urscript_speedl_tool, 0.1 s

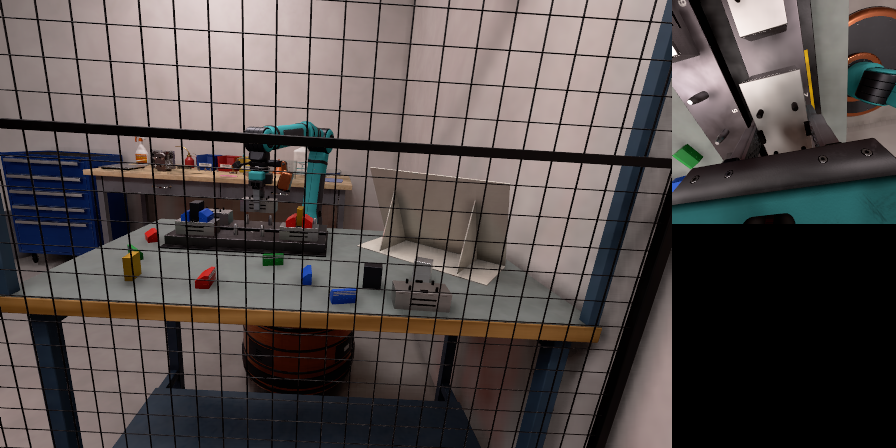R -258 240 1131, 0 100 0, 0 0 100, 56. Base. Camera 346, 1 25 97, 100 -6 0

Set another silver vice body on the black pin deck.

speedl(in_tool([0.001, 0.001, 0.003, 0.00, 0.00, 0.00]), a=5)
rq_move(149)
set_base([0.000, 0.000, 0.00])
